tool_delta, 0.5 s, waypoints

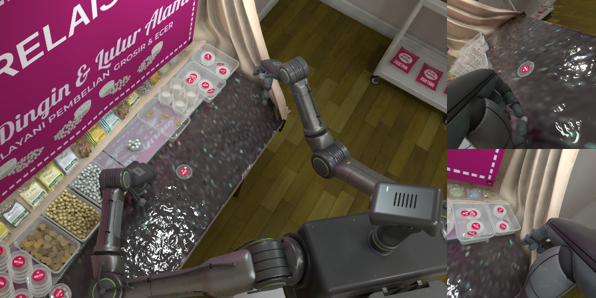R 356 1364 1138, -8 100 -3, -18 2 98, 114, tips 18 -13 147, 25 124 148, 5 125 149, -15 125 145, -33 123 122. L -34 1528 760, 0 100 0, -60 0 -80, 0, tips 20 -42 128, 22 -66 130, 8 -52 83, -12 -49 73, -26 -48 66. Camera 2327, 13 84 53, 99 -16 0

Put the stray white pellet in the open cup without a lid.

R500500500500500500500 L330393454t500499500i500502499m500500501r500500500l501500501
